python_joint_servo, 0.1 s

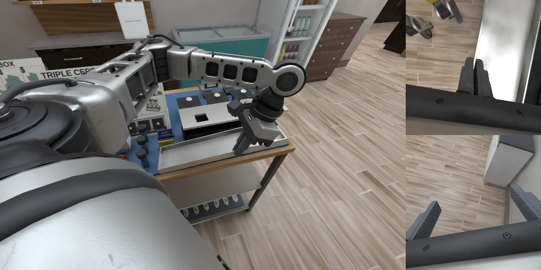R joints 124 76 -82 131 -114 102 -136, 413 -356 461, 77 -36 -53, -18 -92 36, 110. L joints 85 41 -87 109 99 -105 31, 356 177 175, -29 14 -95, 61 79 -6, 3. Torso joints 487. Base. Head 45 46. Camera 97 57 511, 49 49 -72, 71 -71 0
right.servo_j([2.170, 1.322, -1.430, 2.286, -1.987, 1.772, -2.377])
right.gripper.move(0.110)
left.servo_j([1.483, 0.724, -1.523, 1.898, 1.723, -1.829, 0.535])
left.gripper.move(0.003)
torso.move(0.487)
base.move(0.000, 0.000, 0.000)
head.move(0.785, 0.802)

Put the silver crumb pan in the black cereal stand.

right.servo_j([2.171, 1.321, -1.428, 2.285, -1.986, 1.773, -2.378])
left.servo_j([1.517, 0.551, -1.641, 1.662, 1.736, -1.782, 0.504])
left.gripper.move(0.000)
